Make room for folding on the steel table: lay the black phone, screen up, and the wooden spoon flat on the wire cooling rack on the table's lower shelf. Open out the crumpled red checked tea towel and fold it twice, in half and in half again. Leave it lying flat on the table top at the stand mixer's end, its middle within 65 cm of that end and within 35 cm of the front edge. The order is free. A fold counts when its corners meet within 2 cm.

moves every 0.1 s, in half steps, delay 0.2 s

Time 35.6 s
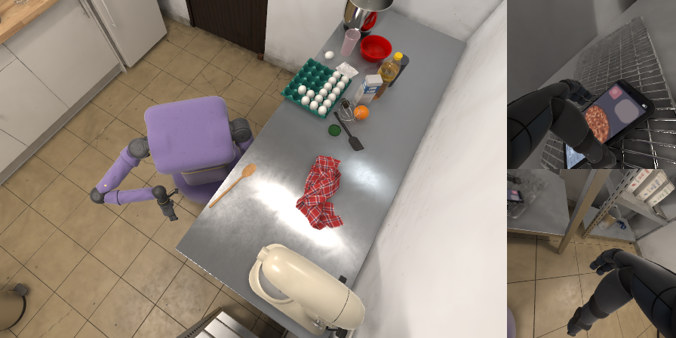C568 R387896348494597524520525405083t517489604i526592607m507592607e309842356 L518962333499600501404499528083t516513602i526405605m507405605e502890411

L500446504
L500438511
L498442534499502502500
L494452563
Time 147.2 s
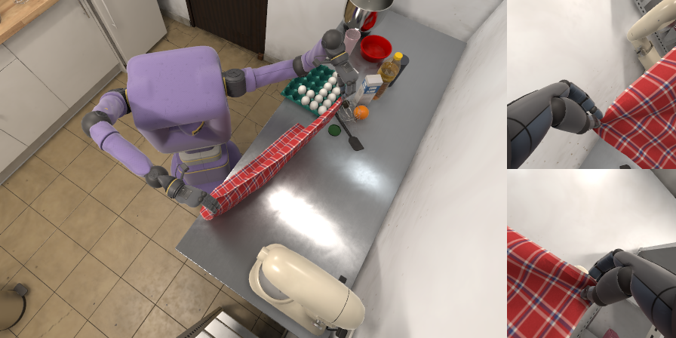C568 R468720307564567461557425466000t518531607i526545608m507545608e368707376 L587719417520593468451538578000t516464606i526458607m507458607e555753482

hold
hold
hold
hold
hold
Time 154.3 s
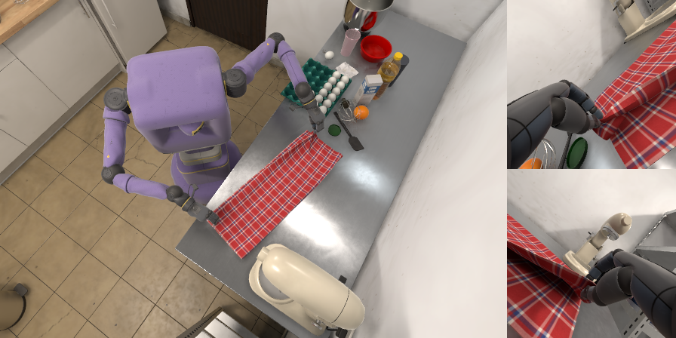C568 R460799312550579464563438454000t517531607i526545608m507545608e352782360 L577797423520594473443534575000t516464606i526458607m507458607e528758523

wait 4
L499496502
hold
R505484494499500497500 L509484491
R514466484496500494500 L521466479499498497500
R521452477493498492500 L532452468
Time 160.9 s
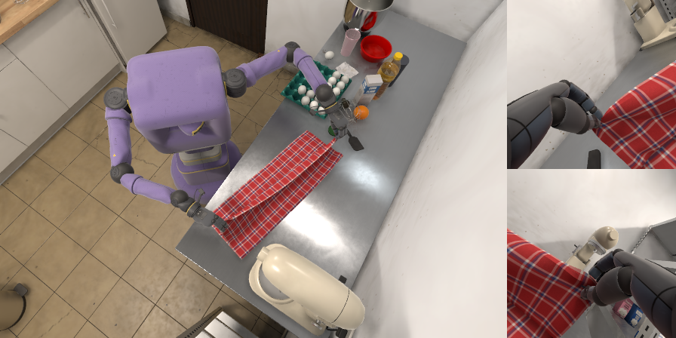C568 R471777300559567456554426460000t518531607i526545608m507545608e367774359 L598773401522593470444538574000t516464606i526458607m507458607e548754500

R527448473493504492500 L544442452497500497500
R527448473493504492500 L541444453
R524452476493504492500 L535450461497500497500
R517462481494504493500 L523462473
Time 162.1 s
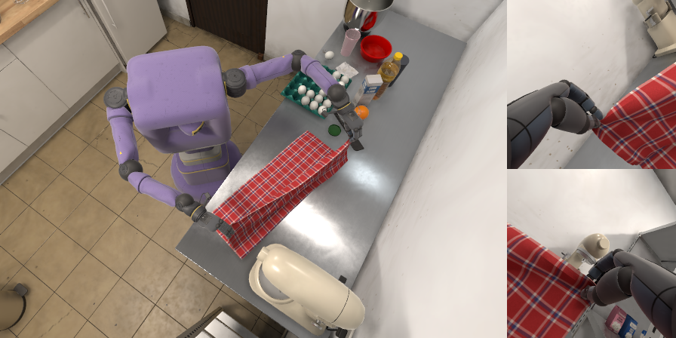C568 R476770295562562452549422462000t518531607i526545608m507545608e372774360 L603764396525591468445541573000t516464606i526458607m507458607e550753496

R473532527506496507500 L462538540e475500541
R473534527506496507500 L465540539504500502500e476502540
R473532525504498506500 L466538537e477506536
R475532526504498506500 L464538536501500503500e477506531
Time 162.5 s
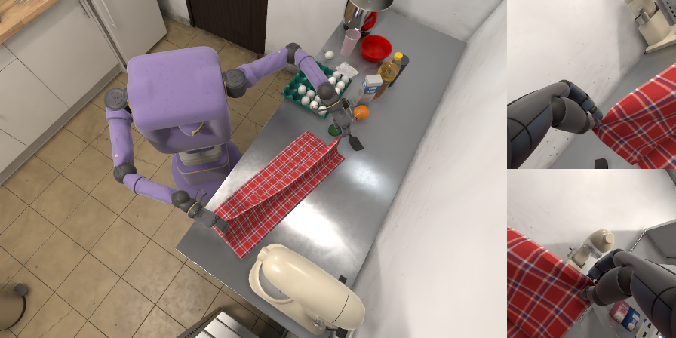C568 R470778301559567455554426460000t518531607i526545608m507545608e364778359 L595773404524592469445540573000t516464606i526458607m507458607e544754506

R473536525506498507500 L465540535503500503500e475502531
R474534523506498507500 L468540532
R476532524506500507500 L470538533502500501500
R478532525506500507500 L470538533502500501500
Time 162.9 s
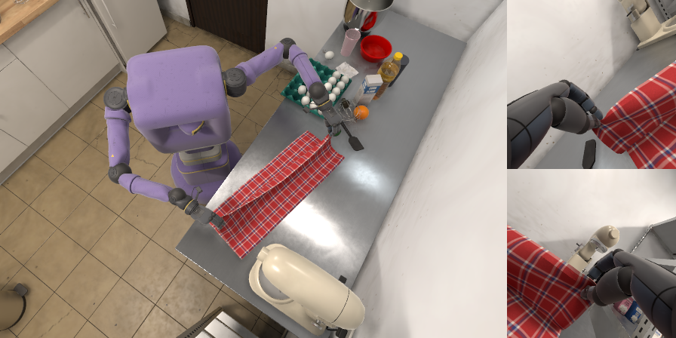C568 R465786306557571459558430458000t518531607i526545608m507545608e357782360 L588782411523593470444537574000t516464606i526458607m507458607e538755513

R477534522506500507500 L471538531503500503500
R478532521506500507500 L470538528503500503500
R479532521506500507500 L472538529
R479534521506498507500 L473536527502500501500
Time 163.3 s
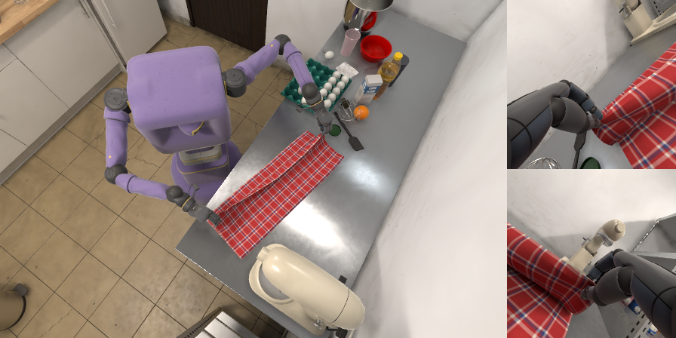C568 R460794311553576461561435455000t518531607i526545608m507545608e352785361 L582791418522594472444535575000t516464606i526458607m507458607e533756519

R481532518506498507500 L475534526
R485528515504500506500 L476532524
R487528514504500506500 L479530523
R488526512504500506500 L480526520e484518511
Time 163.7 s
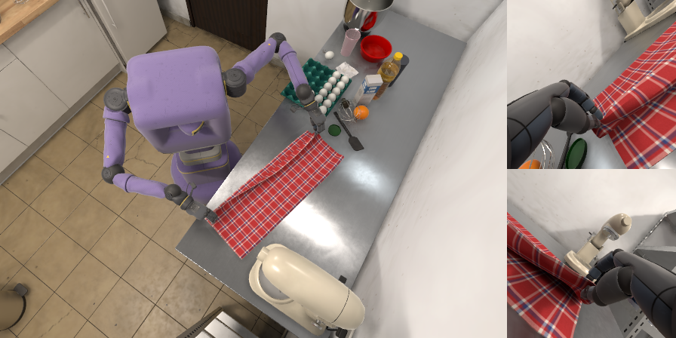C568 R457801315549580465565440453000t518531607i526545608m507545608e349787362 L577800423521594473443534575000t516464606i526458607m507458607e528758524

R490514508 L488514512e491516505
L494504504
L497498501
hold
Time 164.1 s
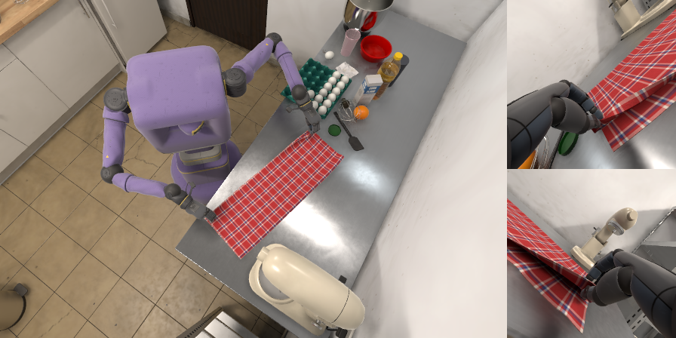C568 R455806317546582466566443452000t518531607i526545608m507545608e347788363 L574805427521594473443534575000t516464606i526458607m507458607e525761526

R499496502
R500494500 L498494499
R505482494497500497500 L503482488
R511466485496500494500 L511466476
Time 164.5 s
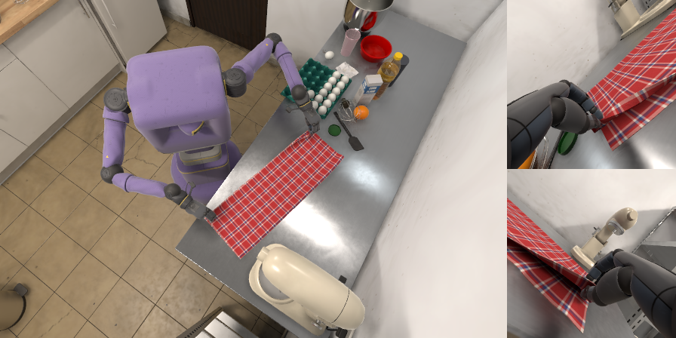C568 R455806317546582466566443452000t518531607i526545608m507545608e348788363 L574805426521594473443534575000t516464606i526458607m507458607e525761525

R512456477493500490500 L517454466
R512452473493500490500 L522446460498500499500
R513452471493500490500 L525442459e540492465
R517448472492500490500 L528442462496500498500
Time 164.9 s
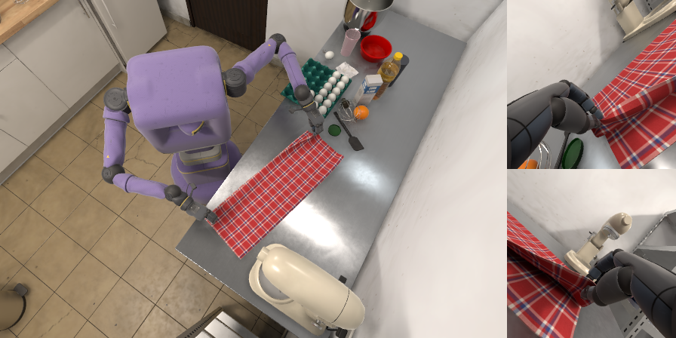C568 R458798312551578463563437454000t518531607i526545608m507545608e351785362 L578796419521594473444534575000t516464606i526458607m507458607e532758520

R519450473493500490500 L530442463
R520450474493500490500 L532444464497500497500
R522454475493500490500 L532446462497500497500
R522454475495500491500 L533446465
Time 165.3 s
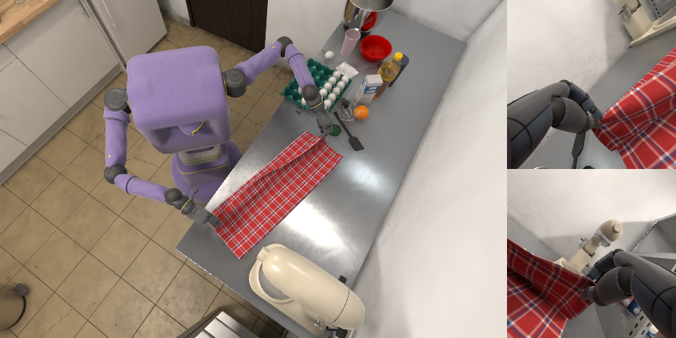C568 R463787305556572460558431458000t518531607i526545608m507545608e356781360 L585785411522593471444536575000t516464606i526458607m507458607e539756513

R521456477494500493500 L529452469496498498500
R516464483494500495500 L521462477
R501490498499502497500 L502488496
R486514516504502502500 L480516515501500498500e492510514
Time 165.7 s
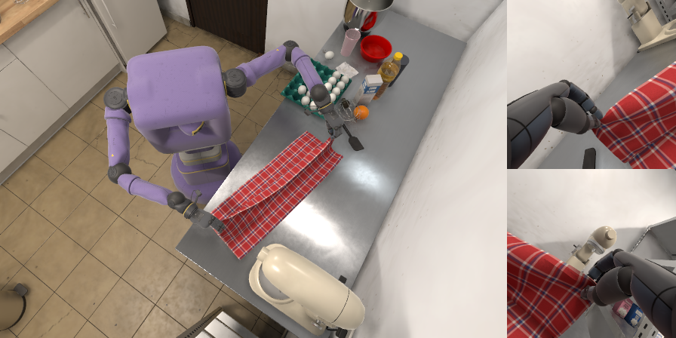C568 R468779300560567457555426461000t518531607i526545608m507545608e362776359 L591775403523592469444538573000t516464606i526458607m507458607e545754505

R476528524504500506500 L469530530503500499500
R475530526504500506500 L467536534502500501500
R476534524504500506500 L467540534501500503500
R479534523506500507500 L469538530
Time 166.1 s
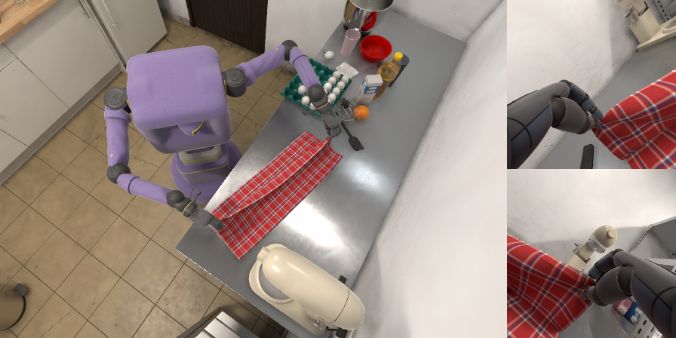C568 R464784304557570458557429458000t518531607i526545608m507545608e358779360 L586781408523593470444537574000t516464606i526458607m507458607e541756511

R477532522506500507500 L471536531502500501500
R477532522506498507500 L472536529504500502500
R477534522506498507500 L472536529503500503500
R479534523506500507500 L472538529
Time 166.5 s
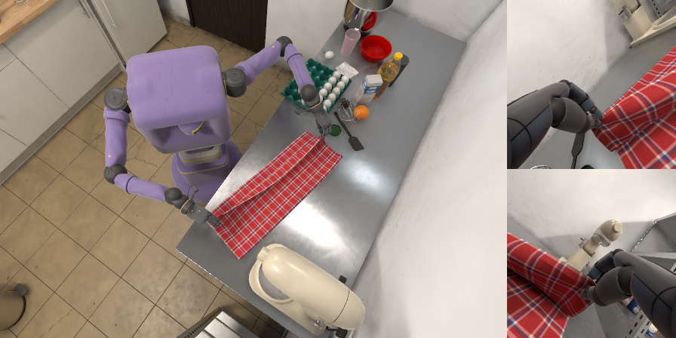C568 R460792309554575461560434456000t518531607i526545608m507545608e353783361 L581790414522593472444536574000t516464606i526458607m507458607e535756517

R479532521506500507500 L474536528502500501500
R483530519504500506500 L475534526e479516517
R482528516504500506500 L477532522502502501500e480522515
R485528515504500506500 L478532521e481520513
